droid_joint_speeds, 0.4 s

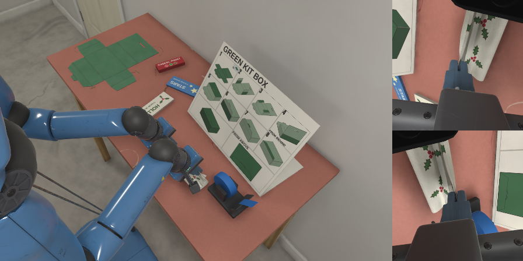R joints -23 -11 104 -10 -68 -67, 449 -102 68, 46 1 -89, 89 2 46, 2. L joints -36 -5 98 -17 -72 -51, 445 28 67, 45 1 -89, -89 -3 -45, 2. Torso joints 844. Camera 164 -470 919, 36 46 -81, 79 -61 0

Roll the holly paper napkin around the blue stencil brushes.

[-0.12, -0.20, 0.04, -0.21, 0.38, 0.24, 0.96, -0.18, -0.18, 0.04, -0.30, 0.27, 0.30, 0.96, 0.000]
